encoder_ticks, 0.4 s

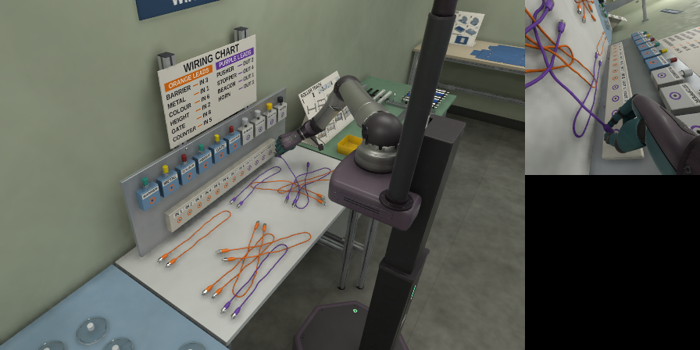R joints 47 91 8 48 -121 -67 7, 610 -266 79, 59 11 -80, 16 96 24, 3, tips 13 33 125, 16 57 126, 6 45 62, -11 43 55, -22 42 50. Torso joints 932. Base. Camera -253 1022 1055, 49 -66 -58, -80 -59 0
2584,3088,2139,2591,672,1288,2124,3,13,33,125,16,57,126,6,45,62,-11,43,55,-22,42,50,932,0,0,2048

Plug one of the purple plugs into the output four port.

2574,3088,2141,2589,676,1295,2129,0,14,47,121,18,43,122,6,45,63,-11,44,55,-22,42,51,932,0,0,2048
